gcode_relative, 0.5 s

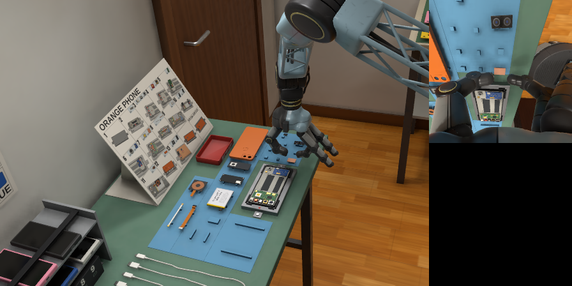R 655 -354 30, 0 7 -100, -100 3 0, 25, tips 0 -25 158, 30 125 157, 0 23 160, -30 124 157. Camera 310 882 1034, 36 -73 -59, -93 -36 -12

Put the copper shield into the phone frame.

G91 G1 X-0.1 Y-0.4 Z-13.3 A0.0 B0.0 C0.0 S25.2
